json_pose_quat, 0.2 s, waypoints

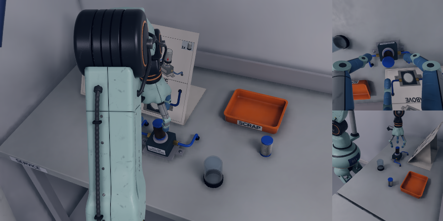R 427 170 140, 0 0 -100, 59 81 0, 80, tips 0 -48 146, 42 24 146, -41 24 146. Base. Camera -214 -246 917, 61 37 -70, 43 -90 -10
{"arm": {"position": [0.427, 0.170, 0.140], "rotation": [0.000, -0.311, -0.951, 0.001], "gripper": 0.080, "thumb": [0.000, -0.048, 0.146], "index": [0.042, 0.024, 0.146], "middle": [-0.041, 0.024, 0.146]}, "base": [0.000, 0.000, 0.000]}

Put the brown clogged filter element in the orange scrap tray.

{"arm": {"position": [0.427, 0.170, 0.133], "index": [0.042, 0.025, 0.146]}}
